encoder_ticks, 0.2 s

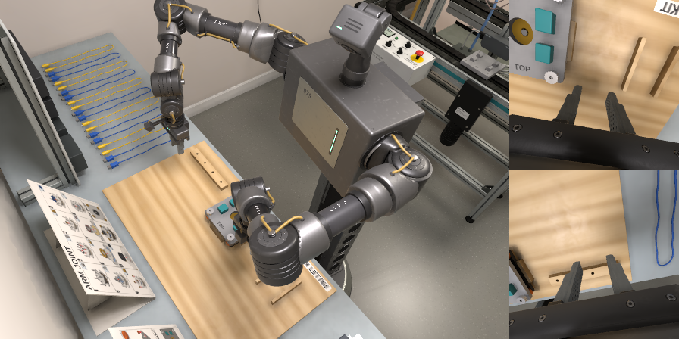R joints 101 52 -122 121 -66 -6 -31, 421 -351 156, 0 0 -100, 12 -99 0, 38. L joints 91 9 -115 121 -68 -12 26, 376 90 125, 0 0 -100, -12 99 -1, 38. Torso joints 871. Base. Camera 715 571 1250, -35 -51 -79, -87 49 7
3194,2637,659,3428,1294,1975,1699,38,3087,2152,739,3425,1279,1915,2348,38,871,0,0,2048

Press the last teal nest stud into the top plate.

3192,2636,659,3427,1295,1972,1699,38,3108,2255,721,3461,1289,1915,2275,38,873,0,0,2048
